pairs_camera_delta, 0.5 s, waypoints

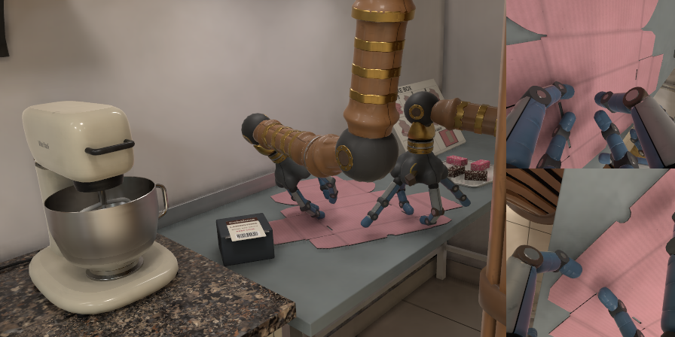R 416 126 1151, 7 94 32, -27 -29 92, 40, tips 0 -30 163, 144 0 160, 0 30 163, -146 0 158. L 199 88 1257, 67 67 32, 37 -67 64, 43, tips 0 22 179, 41 -7 185, 9 -41 185, -22 0 179. Base. Camera 1351, -8 -96 -27

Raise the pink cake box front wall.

R: position x=+0 y=+1 z=+1 grip=+1 thumb thumb_x=+0 thumb_y=+0 thumb_z=+0 index index_x=+3 index_y=+0 index_z=-3 middle middle_x=+0 middle_y=+0 middle_z=+0 ring ring_x=+0 ring_y=+0 ring_z=+0 | L: position x=+3 y=-3 z=+29 rotation rx=-3.9 ry=-5.8 rz=+15.2 grip=+15 thumb thumb_x=+0 thumb_y=+6 thumb_z=+0 index index_x=+6 index_y=+0 index_z=-2 middle middle_x=+4 middle_y=-9 middle_z=-1 ring ring_x=-6 ring_y=+0 ring_z=+0
